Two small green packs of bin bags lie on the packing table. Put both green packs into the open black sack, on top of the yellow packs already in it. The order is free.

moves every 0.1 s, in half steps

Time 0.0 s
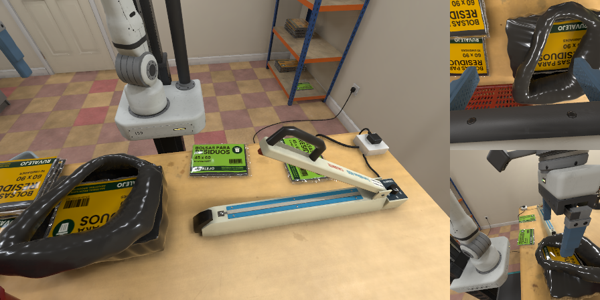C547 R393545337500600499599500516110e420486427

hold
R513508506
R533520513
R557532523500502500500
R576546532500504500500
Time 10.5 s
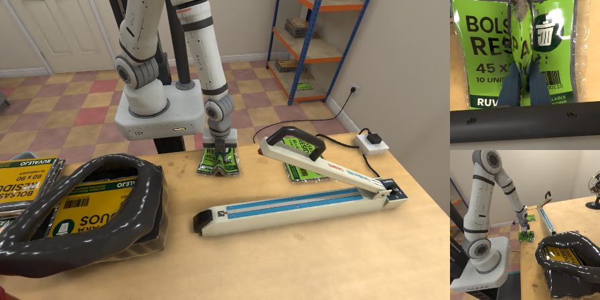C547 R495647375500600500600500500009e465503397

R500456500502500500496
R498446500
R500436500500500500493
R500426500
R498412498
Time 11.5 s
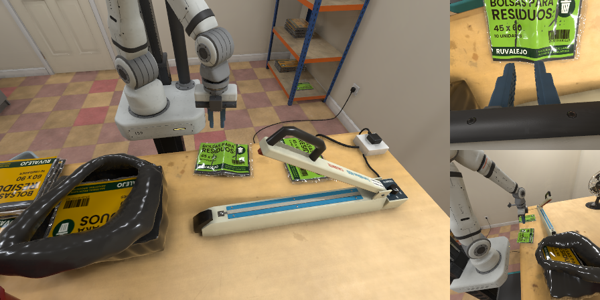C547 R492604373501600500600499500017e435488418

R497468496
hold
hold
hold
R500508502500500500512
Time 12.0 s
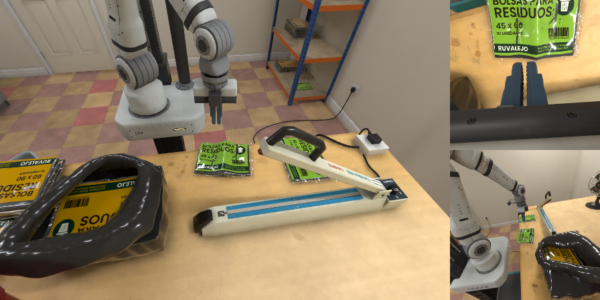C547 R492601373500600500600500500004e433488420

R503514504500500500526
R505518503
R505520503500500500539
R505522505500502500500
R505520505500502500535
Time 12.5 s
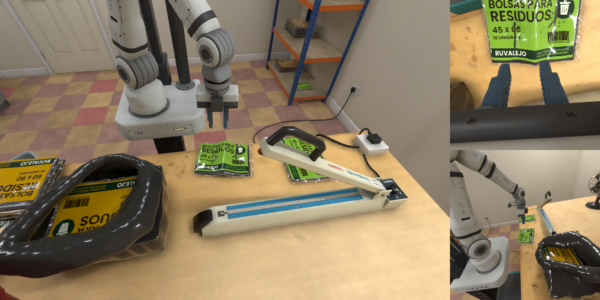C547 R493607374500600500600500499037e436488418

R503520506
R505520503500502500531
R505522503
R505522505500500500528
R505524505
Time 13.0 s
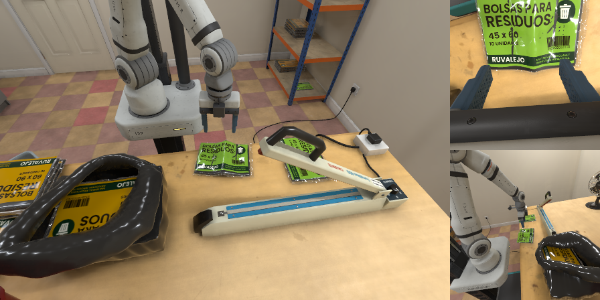C547 R495612376500600500600500498082e440489415

R505526505500502500524
R507532505
R505538505500502500514
R505554507500502500500
R507568507500504500500
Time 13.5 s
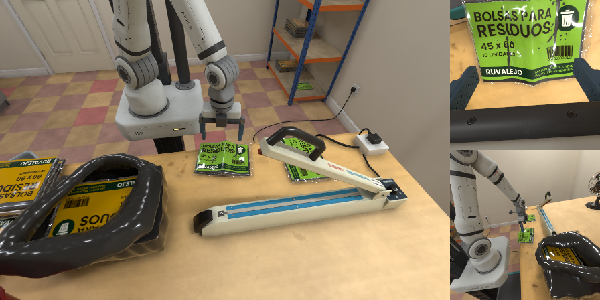C547 R496624377500600500600500496110e447492411

R507568507
R505556505500502500500
R500532502
R500510500
hold
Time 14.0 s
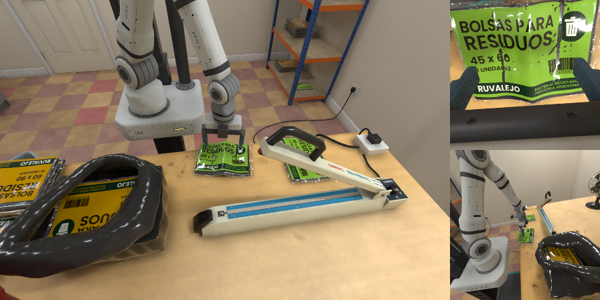C547 R497634378499600500600501495110e457496405

hold
R503512493
R504524489
R504530487
R504530489
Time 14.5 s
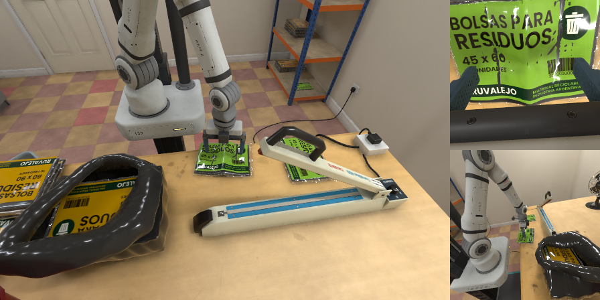C547 R498639376499600500600501495110e460499402

R503526493
R500522498
R500518500
R500518500
R500516500
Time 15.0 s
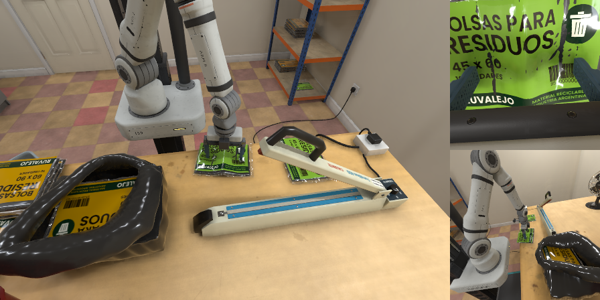C547 R498645375499600500600501495110e465502398

R500514500
R498512500
R500512500
R500512500
R500514500
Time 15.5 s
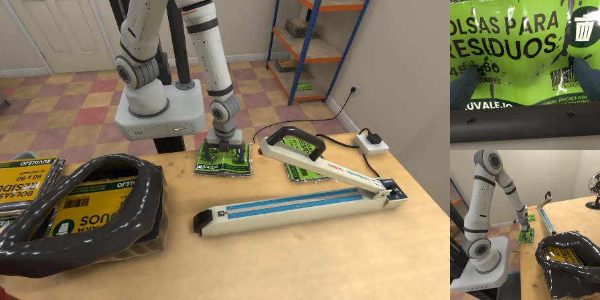C547 R498648375500600500600500495109e467504397

hold
R500508500500498500500
hold
R500508500500500500500
hold
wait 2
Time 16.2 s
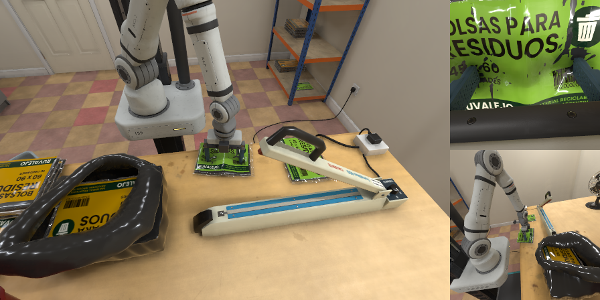C547 R498648375500600500600500495109e468505397

R500512500
R500516500500500500490
R500516500500500500490
R500516502500500500490
R498516502500500502490
R498516502500500502490
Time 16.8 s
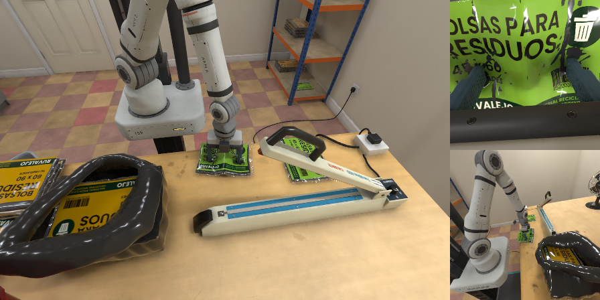C547 R499649375500600499600500496091e468505396

R498516502502500500490
R496516501502500502490
R498516500500502502490
R498516500500502500490
R500514500500500500490
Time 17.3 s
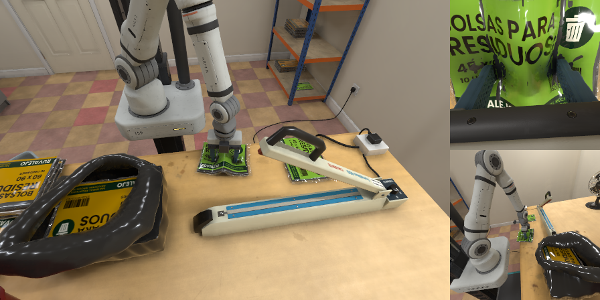C547 R498649375500600500600500495071e468505396

R500514500500500500490
R500514500500500500490
R498514500500500500490
R498514502500500500490
R500514502500500500490
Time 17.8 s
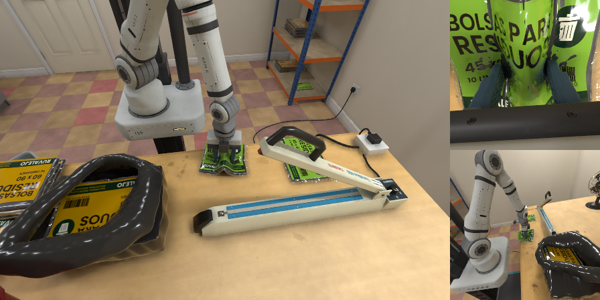C547 R498649375500600500600500495049e468505396

R500514502500500500490
R500514500502500500490
R500514500502500500490
R500514500500500500490
R500514500500500500490
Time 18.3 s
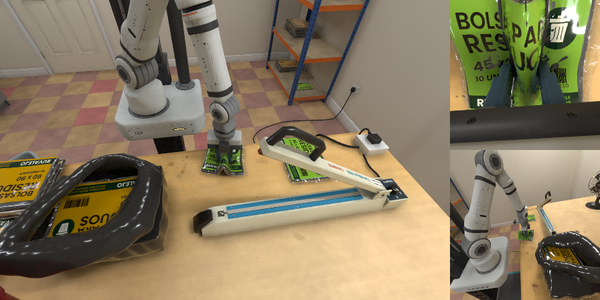C547 R498649375500600500600500495029e468505396

R500514500500500500490
R500514502500500500490
R500514502500500500490
R498514500500500500492
R498514500500500500494
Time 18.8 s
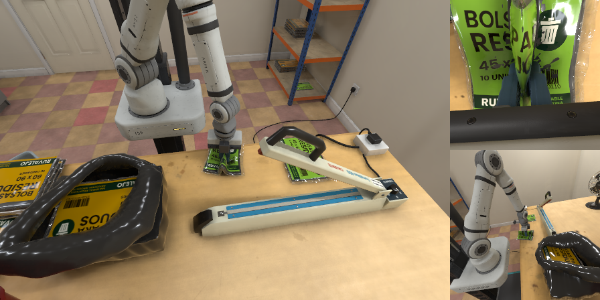C547 R499649375500600499600500495009e468505396

hold
R498514502502500502497
hold
hold
hold
hold
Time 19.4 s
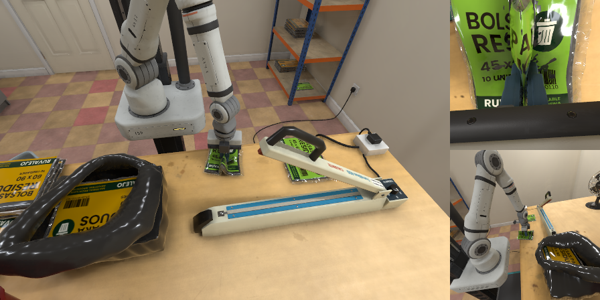C547 R499649375500600500600500495005e468505396

R496514501500500502506
hold
R496506503
R496488503
R498466500
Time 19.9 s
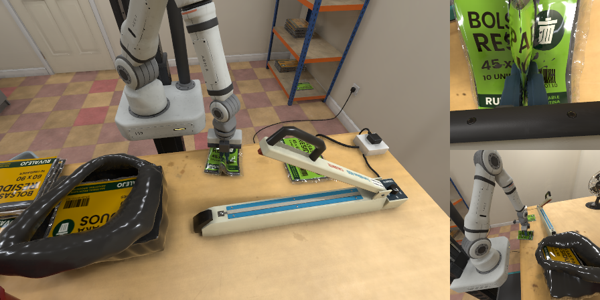C547 R498647375500600500600500495005e467504397

R498450500
R500442500
R500434500
R500422500
R497408496
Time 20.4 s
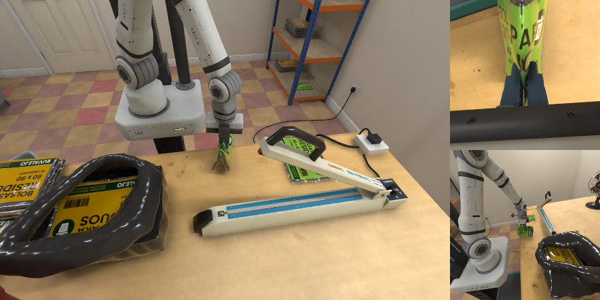C547 R498628375500600500600500495005e455496406

R493398493
R488394490
R486402488
R488422490
R493448493
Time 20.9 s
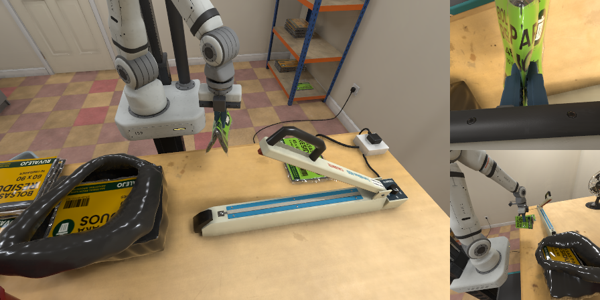C547 R495603372500600500600500495005e437489417

R497476496
hold
hold
hold
hold
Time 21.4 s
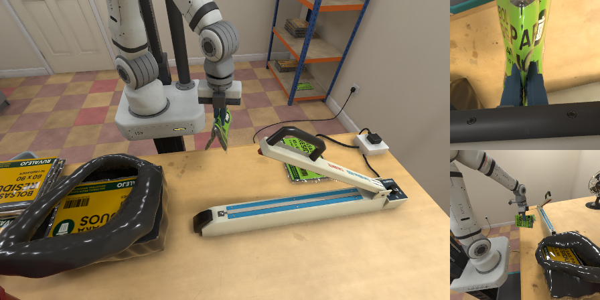C547 R495602372500600500600500495005e435488418

hold
hold
hold
hold
hold
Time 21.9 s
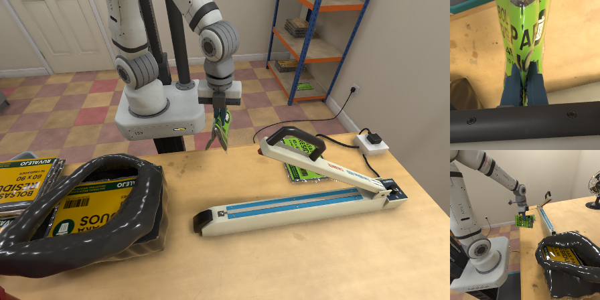C547 R495602372500600500600500495005e435488418

hold
hold
hold
hold
hold
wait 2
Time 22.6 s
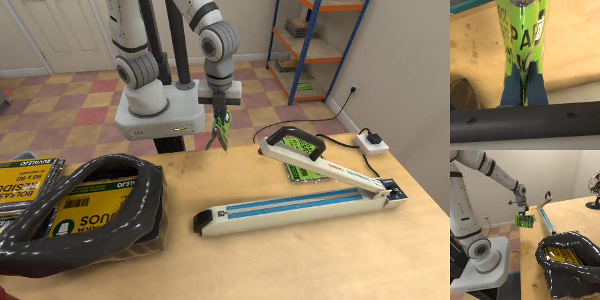C547 R495602372500600500600500495005e435488418

hold
hold
hold
hold
hold
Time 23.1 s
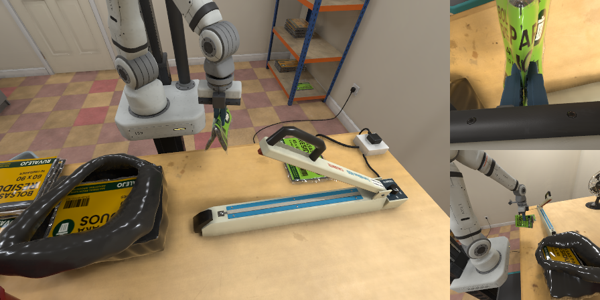C547 R495602372500600500600500495005e435488418

R488480490500502500500
R476456480500504500500
R463432472500506500500
R453416463500506500500
R443410453500508500500
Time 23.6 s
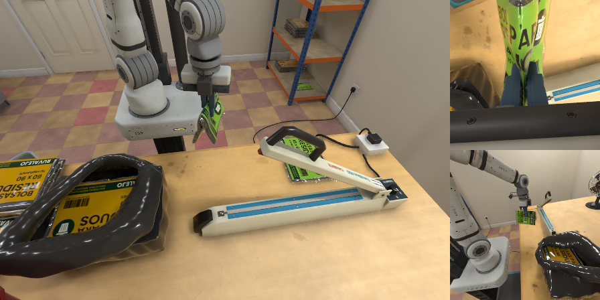C547 R486586365501600500600499491005e427487423

R432414447500508502500
R422430438500506502500
R415446429500506502500
R408464425500506502500
R404480423
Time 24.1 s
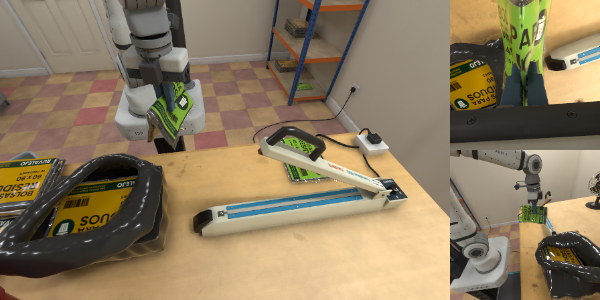C547 R463571347501600501599499485005e422486427

R401490422498504502500
R401496422
R403498419498502502500
R403500419500504502500
R404508423
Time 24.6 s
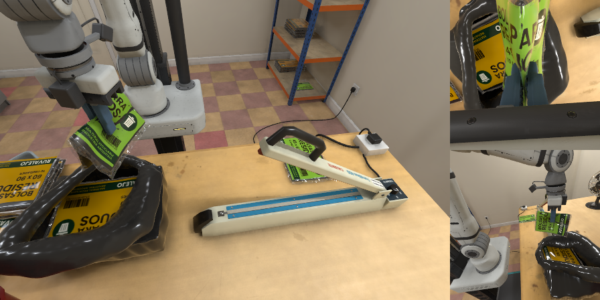C547 R437570326500600501598500482005e423487417

R411520430498502500500
R436548448498502500500
R462576470
R485590486
R495590497
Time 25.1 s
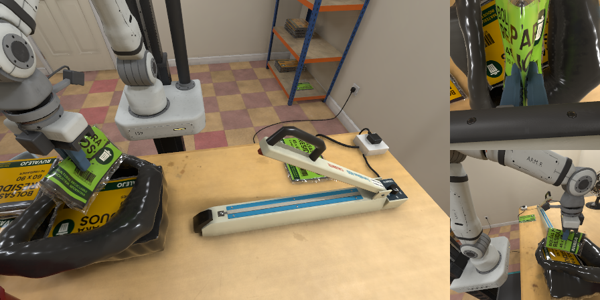C547 R424586317500600500598500481005e421490403

R500582502
R500574502500496500500
R500566502500486500500
R500562500500478500500
R500558500500480500500
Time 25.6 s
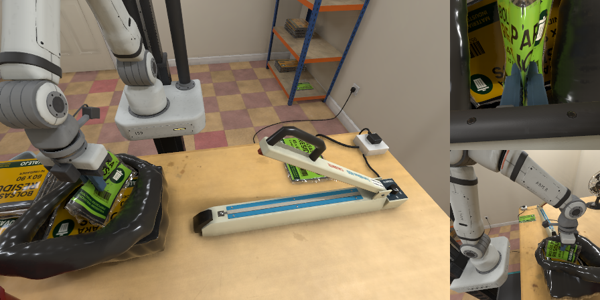C547 R424606317500600500600500492005e422493394

R500554500500486500500
R500550502
R500546502500498500514
R500536502500498500510
R500528500500500500524
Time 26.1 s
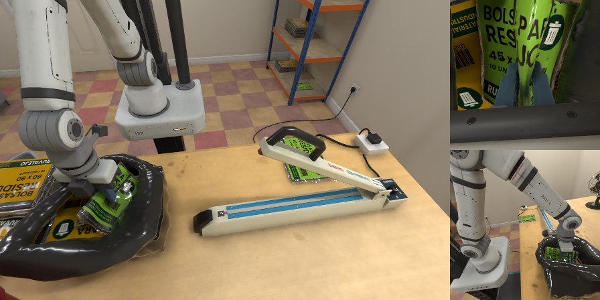C547 R424618317500600500600500497017e422496386

R500518500
R500512500500500500528
R500508500
R500506500500500500528
R500504500
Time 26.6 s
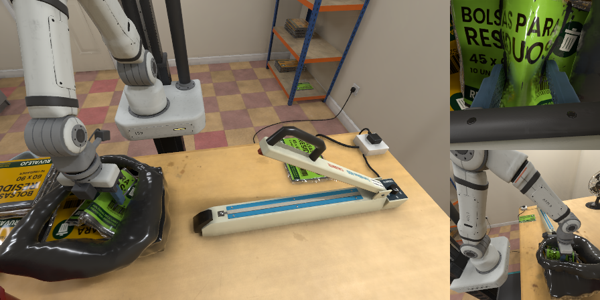C547 R424621317500600500600500496052e422497384

R500504500500500500525
R500504500
R500504500500500500519
R500504500
R500504502
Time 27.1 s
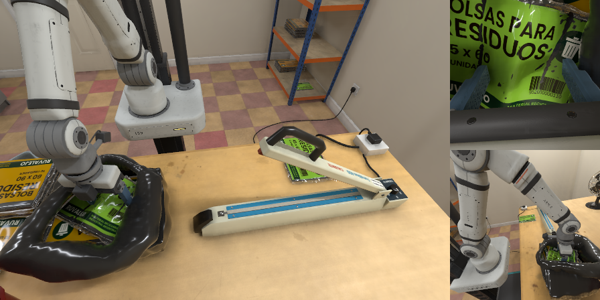C547 R424622317500600500600500496084e422498383

hold
hold
R500500500
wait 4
R500474500
R500446500
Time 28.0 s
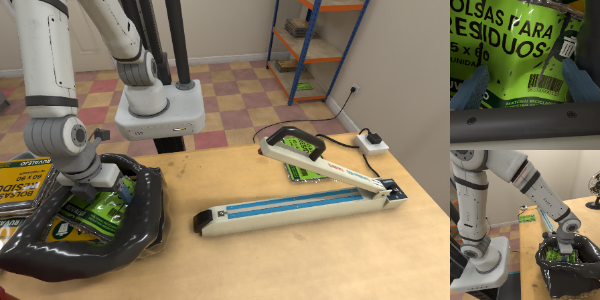C547 R424619317500600500600500496084e422497384

R500414500
R502394498
R502380500500498500500
R509378507500496500505
R537400526500484500500
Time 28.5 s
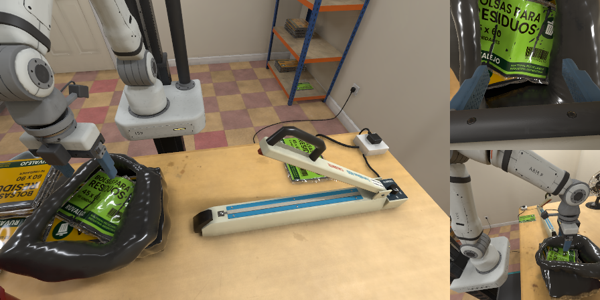C547 R426589318500600500600500499085e422491400

R569430547500472500511
R592470563502464500500
R601498570502460500505
R606514571502458500500
R606516571500458498505
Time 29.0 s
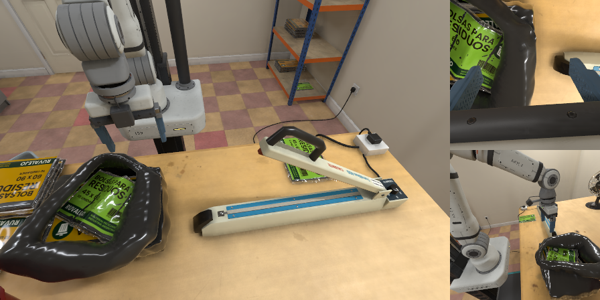C547 R452584335499600500594501534104e425488415

R607518569500456498500
R610522564502456500503
R613526558502456500500
R615528553502456498500
R614532551502454498500
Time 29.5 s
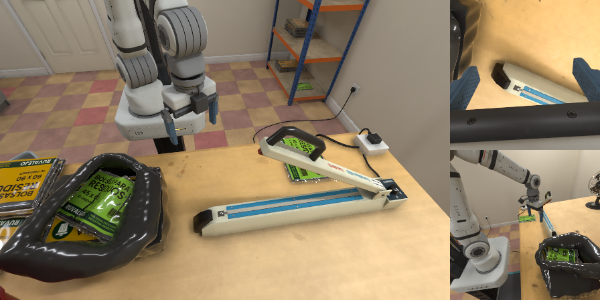C547 R482590351499600500573501568108e430488416

R617534545502454498500
R619538541502454498500
R620540536500454498500
R620542534500452498500
R621542532502452498500
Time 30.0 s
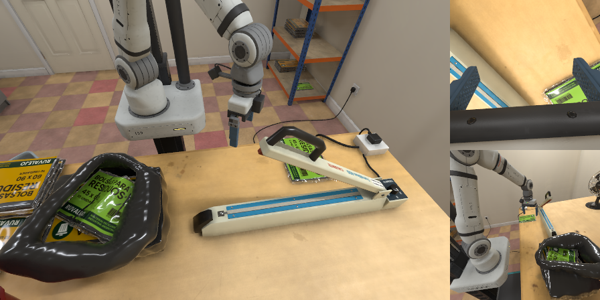C547 R514600361499600500537501593108e447492409

R621542532502454498500
R619542532500454498500
R619546532500454498500
R619550532502458498500
R613560529502466498500
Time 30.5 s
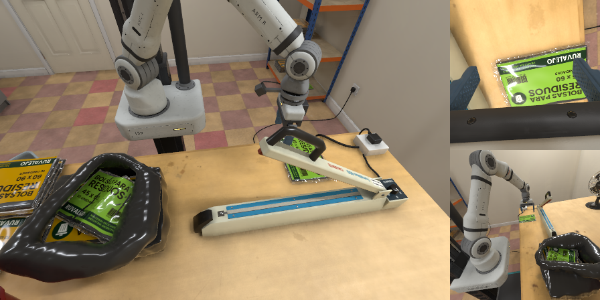C547 R545612370500600500498500600108e471504404

R604572529500474498500
R592582525500484498500
R581586521
R562574516
R543556513
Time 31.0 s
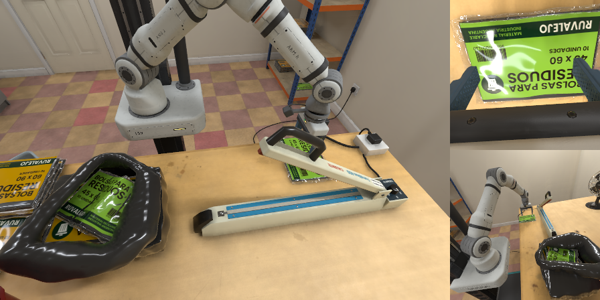C547 R566631376500600500488500599108e492521403

R521532506
R508512501
hold
R500500500
hold
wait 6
